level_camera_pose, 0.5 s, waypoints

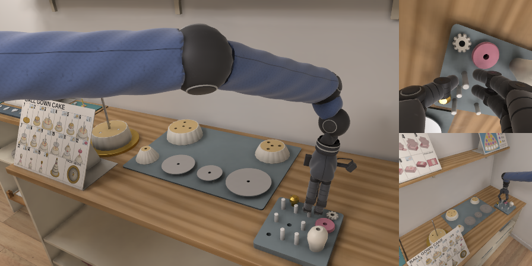R 263 719 816, -16 99 -3, -28 -7 -96, 22, tips 0 -23 177, 15 21 178, -15 22 178. Base. Camera 788, -5 49 87, 100 10 0
R566680454484599497472493404022t500500500i500500500m500500500 B500500500

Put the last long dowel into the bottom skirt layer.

R566680454484599498472493404015t500506500i500497501m500495500
